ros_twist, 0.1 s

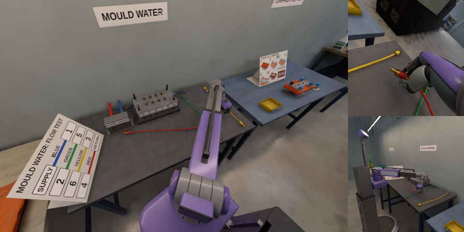R 338 -604 91, 3 -8 -100, -99 -16 -2, 11, tips 15 34 122, 23 62 123, 6 59 123, -8 29 64, -17 31 56. Base. Camera 18 122 808, 53 -40 -75, -60 -80 0

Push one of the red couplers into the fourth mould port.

twist: {linear: {x: -0.235, y: -0.042, z: 0.031}, angular: {x: -0.08, y: 0.07, z: 0.78}}
gripper: {position: 0.000}
thumb: {thumb_x: 0.000, thumb_y: 0.000, thumb_z: 0.000}
index: {index_x: 0.000, index_y: 0.000, index_z: 0.000}
middle: {middle_x: 0.000, middle_y: 0.000, middle_z: 0.000}
ring: {ring_x: 0.000, ring_y: 0.000, ring_z: 0.000}
little: {little_x: 0.000, little_y: 0.000, little_z: 0.000}
cmd_vel: {linear: {x: 0.000, y: 0.000}, angular: {z: 0.00}}
